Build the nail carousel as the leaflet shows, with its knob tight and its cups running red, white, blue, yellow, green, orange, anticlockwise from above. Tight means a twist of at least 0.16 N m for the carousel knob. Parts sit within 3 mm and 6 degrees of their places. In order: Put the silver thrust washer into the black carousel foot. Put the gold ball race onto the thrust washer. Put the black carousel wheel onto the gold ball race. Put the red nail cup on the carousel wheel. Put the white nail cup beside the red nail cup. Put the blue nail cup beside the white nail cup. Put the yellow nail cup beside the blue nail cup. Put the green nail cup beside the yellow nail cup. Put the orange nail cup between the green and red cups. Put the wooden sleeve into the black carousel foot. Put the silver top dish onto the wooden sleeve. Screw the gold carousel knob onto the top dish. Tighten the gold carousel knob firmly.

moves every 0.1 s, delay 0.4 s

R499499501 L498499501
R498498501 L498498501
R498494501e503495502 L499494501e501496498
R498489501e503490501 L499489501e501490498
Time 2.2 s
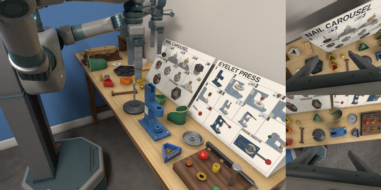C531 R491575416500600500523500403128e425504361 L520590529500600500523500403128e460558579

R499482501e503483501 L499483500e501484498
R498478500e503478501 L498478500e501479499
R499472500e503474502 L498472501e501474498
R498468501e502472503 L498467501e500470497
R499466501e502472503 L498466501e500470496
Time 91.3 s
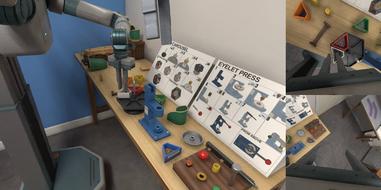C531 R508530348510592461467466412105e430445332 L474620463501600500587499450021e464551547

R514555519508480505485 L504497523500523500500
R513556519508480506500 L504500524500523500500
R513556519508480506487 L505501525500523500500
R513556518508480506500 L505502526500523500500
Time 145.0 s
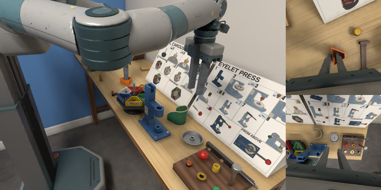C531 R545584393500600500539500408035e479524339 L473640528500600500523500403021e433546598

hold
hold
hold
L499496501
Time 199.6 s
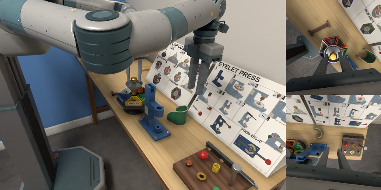C531 R545584393500600500540500408034e479525339 L489605453500600501600500493035e470536536

hold
hold
hold
hold
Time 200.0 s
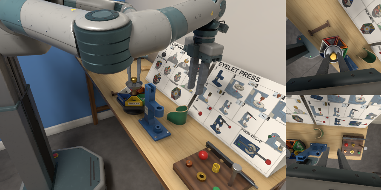C531 R545583392500600500540500408034e479525339 L489605453500600501600500493031e470537536

L499500501500508499500
L499501501500518499500
L499501501500534500500
L499501501501547500500
L499501501501557500500e502490498
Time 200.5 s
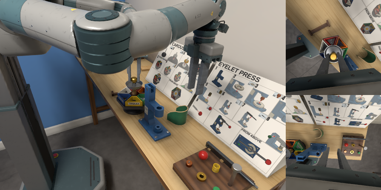C531 R545583393500600500540500408034e479525339 L489604453500600500600500492031e470537536

L499501501500561500500
L499501501500562500500
L499501501500562500500
L499500501500562500500e502491498
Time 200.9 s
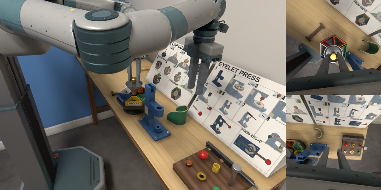C531 R545583393500600500540500408034e479525339 L489605453501600500592500461030e470536536

L499500501500562500500
L499500501500562500500
L499500501500562500500
L499500501500562500500e501493497
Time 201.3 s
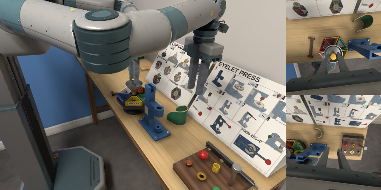C531 R545583393500600500540500408034e479525339 L489605453501600500544500410030e471532536

L499500501500562500500
L499500501500562499500
L499500501500562499500
L499500501500562500500
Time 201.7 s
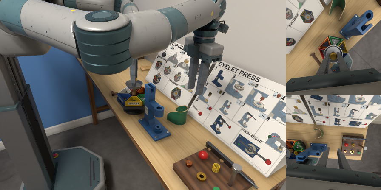C531 R545583393500600500540500408034e479525339 L489605454500600499473499404030e471530536

L499500501500562500500e501494497
L499500500500562500500
L499500500500562500500
L499500500500562500500
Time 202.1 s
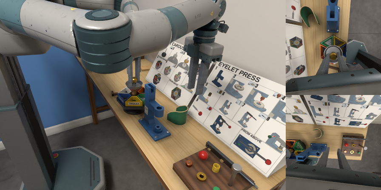C531 R545584393500600500540500408034e479525339 L489605454500600499415500447030e471527536

L498500500500561500500
L498500500500561500500e501495498
L498500501500562500500
L498500501500562500500
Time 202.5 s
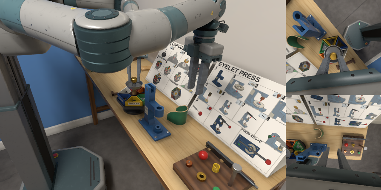C531 R545583393500600500540500408034e479525339 L489605453499600500401499517030e472525536

L498500501500562500500
L498500501500562500500e500496499
L498500501500562500500
L498500501500562500500
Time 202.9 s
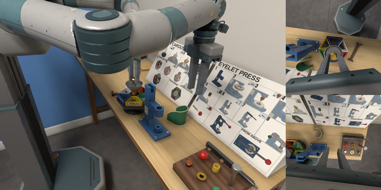C531 R545584393500600500540500408034e479525339 L489605453499600500445499584030e472523536

L498500501500561500500
L499500501500561500500
L499500501500560500500
L499500501500550500500e501497497
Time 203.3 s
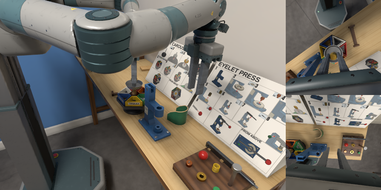C531 R545583393500600500540500408034e479525338 L489605453500600501515499599030e472522535

L499499501500537500500
L499499501500522500500
hold
hold
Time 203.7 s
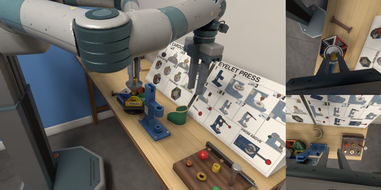C531 R545584393500600500540500408034e479525338 L489605453500600501570499571030e472522535

hold
hold
L499499501500500500514
L499499501500500500511
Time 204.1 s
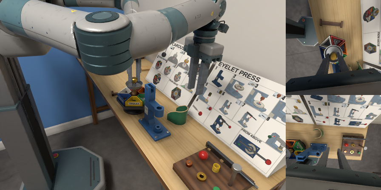C531 R545583392500600500540500408034e479526339 L489605453500600501590500544030e472520535

hold
hold
L498499501500498500500
L498499501500492500500
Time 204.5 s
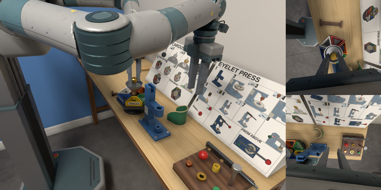C531 R545583393500600500540500408034e479526339 L489605453500600501590500543044e472520535

L498500501500482500500
L498500501500465499500
L499500501500448499500
L499499500500437500500e500504498
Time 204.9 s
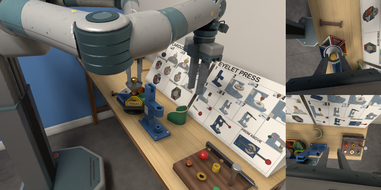C531 R545583393500600500540500408034e479526339 L489605453500600501589500546041e472520535

L498499500500432500500
L498499500500431500500
L498500501500431499500
L499499501500431499500e500504499
